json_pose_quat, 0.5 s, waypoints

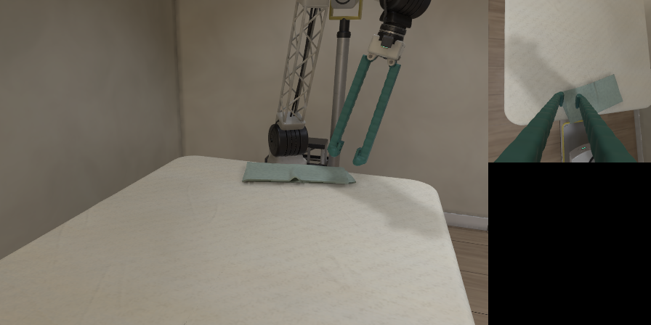R 688 316 928, 7 -24 -97, -16 -96 23, 42. Camera 1768 397 1237, -90 -32 -31, -34 94 0
{"arm": {"position": [0.688, 0.316, 0.928], "rotation": [0.120, 0.989, -0.075, 0.047], "gripper": 0.042}}

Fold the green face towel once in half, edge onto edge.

{"arm": {"position": [0.720, 0.262, 0.941], "rotation": [0.054, 0.933, -0.353, 0.041]}}
